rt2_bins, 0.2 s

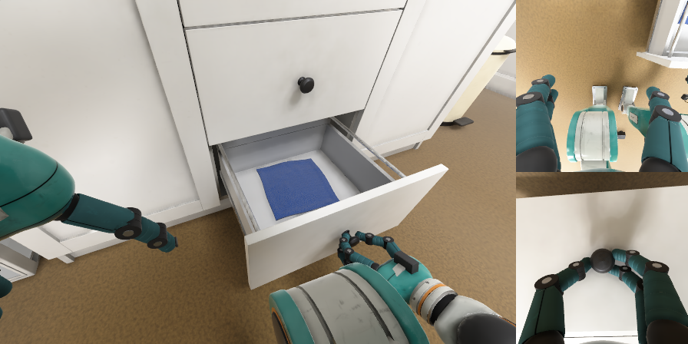R 287 -301 193, 88 -1 -47, 1 100 0, 21, tips 0 -21 144, 12 21 146, -12 13 145. L 298 95 415, 0 0 -100, -1 -100 0, 126, tips 0 75 145, 12 -74 147, -12 -74 147. Camera 164 -30 626, 65 -26 -72, -37 -93 0

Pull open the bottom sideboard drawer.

0 111 128 128 128 128 128 241 128 128 128 128 128 128 128 128 128 128 128 128 128 128 128 0 128 128 128 128 128 128 128 128 128
